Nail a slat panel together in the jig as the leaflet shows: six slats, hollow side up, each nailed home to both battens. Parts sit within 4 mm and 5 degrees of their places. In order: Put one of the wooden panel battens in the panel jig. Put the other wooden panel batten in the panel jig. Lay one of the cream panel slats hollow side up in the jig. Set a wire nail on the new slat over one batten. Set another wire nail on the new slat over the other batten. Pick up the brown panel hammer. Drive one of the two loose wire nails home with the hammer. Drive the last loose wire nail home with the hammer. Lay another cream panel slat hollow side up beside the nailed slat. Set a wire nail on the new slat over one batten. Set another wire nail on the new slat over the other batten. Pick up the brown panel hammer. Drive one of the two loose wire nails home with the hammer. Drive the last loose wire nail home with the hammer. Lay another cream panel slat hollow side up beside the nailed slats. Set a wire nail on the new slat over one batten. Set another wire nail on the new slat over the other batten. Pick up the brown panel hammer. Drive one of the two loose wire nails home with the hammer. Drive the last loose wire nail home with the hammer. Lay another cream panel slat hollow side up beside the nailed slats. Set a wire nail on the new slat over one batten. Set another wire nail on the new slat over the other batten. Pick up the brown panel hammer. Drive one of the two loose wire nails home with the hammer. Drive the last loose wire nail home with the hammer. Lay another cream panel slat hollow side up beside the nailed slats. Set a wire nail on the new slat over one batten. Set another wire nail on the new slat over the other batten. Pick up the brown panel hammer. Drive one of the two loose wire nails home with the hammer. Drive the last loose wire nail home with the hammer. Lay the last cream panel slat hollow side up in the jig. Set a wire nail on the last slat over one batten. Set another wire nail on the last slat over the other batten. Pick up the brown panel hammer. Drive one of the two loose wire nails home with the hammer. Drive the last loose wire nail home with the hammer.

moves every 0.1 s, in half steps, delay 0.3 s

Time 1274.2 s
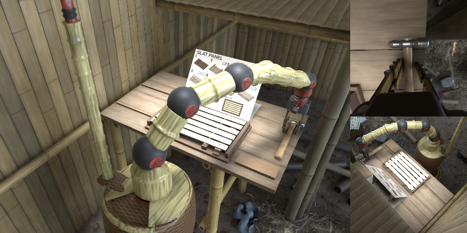C538 R644731520500600500584500446042e555630475

R497482500
R499466501
R505446512500502500500
R511440521500504500500
R514450526
R513468522500502500500
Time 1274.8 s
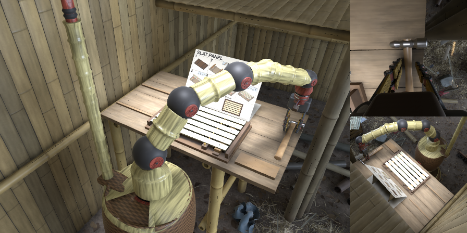C538 R645727521500600500584500446042e554629474

R505484512
hold
R497494500
hold
hold
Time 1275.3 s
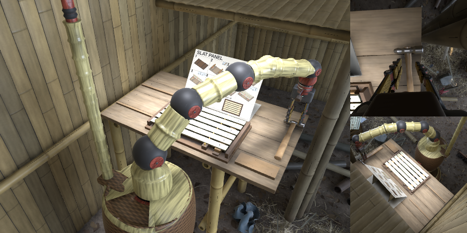C538 R648718526500600500583500444042e556630477

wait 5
R496496499
hold
hold
hold
R500510500
R501526499
R501538499500498500500
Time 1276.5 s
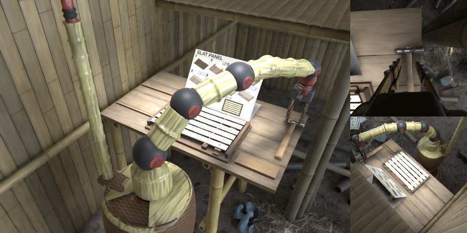C538 R648718526500600500583500444042e556630477

R500538497
R497536497
R496528499
R497514500
R497502500
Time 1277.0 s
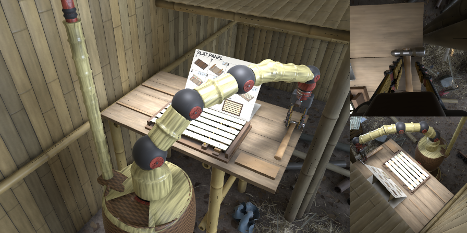C538 R649727526500600500584500445042e558634478

hold
R496496499500500500460
R497496500500500500460
R497496500500500500460
hold
R497496497500500500463
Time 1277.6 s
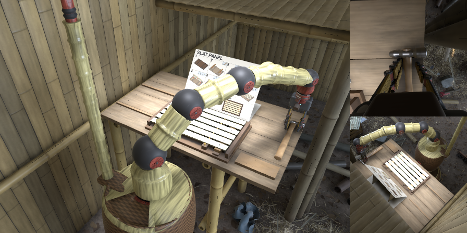C538 R649730526500600500584500445042e558635478

hold
hold
hold
hold
hold
